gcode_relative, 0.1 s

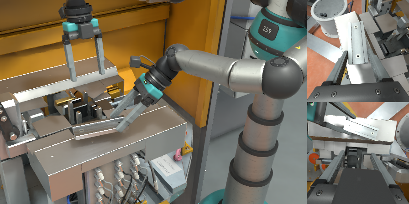R 575 -135 269, 0 25 -97, 100 1 1, 69. L 538 -36 166, 68 -13 -73, -22 -98 -3, 52. Camera 926 715 811, -45 -69 -57, -85 52 5

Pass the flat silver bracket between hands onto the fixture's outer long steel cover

T1 G91 G1 X0.8 Y-5.2 Z2.4
T2 G91 G1 X-1.2 Y-0.9 Z-4.2 A-0.3 B-0.5 C3.6 S41.8
